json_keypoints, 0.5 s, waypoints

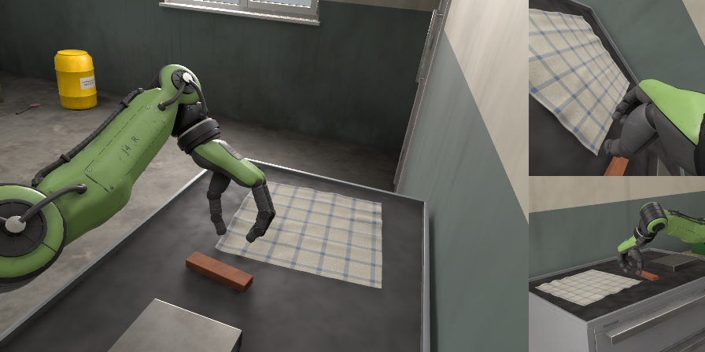R 431 -550 42, -28 -12 -95, 22 -97 6, 34, tips 15 23 124, 21 71 125, 4 71 125, -12 72 122. Camera -32 -738 391, 85 28 -46, 35 -93 8
{"arm": {"points": [464.7, -536.3, 155.9, 425.5, -524.1, 40.0, 437.0, -576.5, 43.0], "thumb": [15.3, 22.6, 124.0], "index": [20.8, 71.4, 125.1], "middle": [4.2, 71.4, 125.0], "ring": [-12.2, 72.2, 121.7]}}

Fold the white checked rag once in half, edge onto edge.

{"arm": {"points": [463.1, -540.1, 126.0, 427.0, -525.6, 9.3, 437.0, -578.5, 12.1], "thumb": [15.3, 21.8, 124.5], "index": [20.8, 71.5, 125.4], "middle": [4.2, 71.3, 125.0], "ring": [-12.3, 72.2, 121.7]}}
